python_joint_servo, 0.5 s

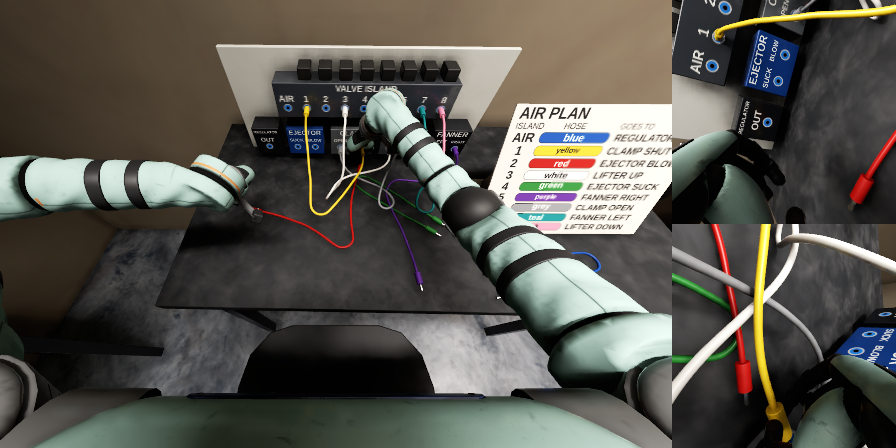R joints 67 13 -25 50 64 -84 -50, 674 -81 48, 48 -35 -80, 4 93 -37, 3, tips 18 27 90, 16 48 92, 5 38 52. L joints 74 68 -79 129 63 -99 96, 473 229 94, 14 40 -91, -97 23 -5, 14, tips 14 -21 91, 14 -58 92, 5 -37 62. Torso joints 258. Base. Head 0 52. Camera 121 1 520, 53 0 -85, 0 -100 0
right.servo_j([1.171, 0.226, -0.436, 0.874, 1.111, -1.460, -0.870])
right.gripper.move(0.003)
right.move_thumb(0.018, 0.027, 0.090)
right.move_index(0.016, 0.048, 0.092)
right.move_middle(0.005, 0.038, 0.052)
left.servo_j([1.294, 1.184, -1.382, 2.248, 1.096, -1.733, 1.670])
left.gripper.move(0.014)
left.move_thumb(0.014, -0.021, 0.091)
left.move_index(0.014, -0.058, 0.092)
left.move_middle(0.005, -0.037, 0.062)
torso.move(0.258)
base.move(0.000, 0.000, 0.000)
head.move(0.001, 0.908)

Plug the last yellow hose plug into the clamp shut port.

right.servo_j([1.204, 0.215, -0.436, 0.793, 1.097, -1.401, -0.926])
right.gripper.move(0.000)
right.move_thumb(0.017, 0.043, 0.082)
right.move_index(0.018, 0.034, 0.082)
left.servo_j([1.294, 1.181, -1.382, 2.241, 1.096, -1.728, 1.665])
left.move_index(0.015, -0.058, 0.092)
